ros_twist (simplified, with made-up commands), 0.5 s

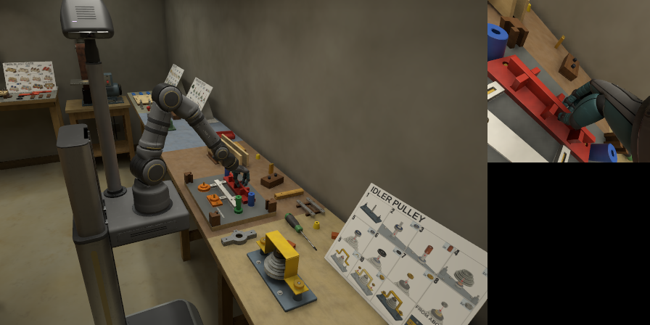R 456 61 61, -1 1 -100, 100 3 -1, 5, tips 12 29 104, 18 46 105, 3 46 105. Base. Camera -80 -1103 765, 39 82 -42, 91 -42 2

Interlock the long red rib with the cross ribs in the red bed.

twist: {linear: {x: 0.000, y: 0.000, z: 0.000}, angular: {x: 0.00, y: 0.00, z: 0.00}}
gripper: {position: 0.012}
thumb: {thumb_x: 0.000, thumb_y: -0.034, thumb_z: 0.009}
index: {index_x: 0.002, index_y: 0.024, index_z: 0.006}
middle: {middle_x: -0.001, middle_y: 0.016, middle_z: 0.004}
cmd_vel: {linear: {x: 0.000, y: 0.000}, angular: {z: 0.000}}
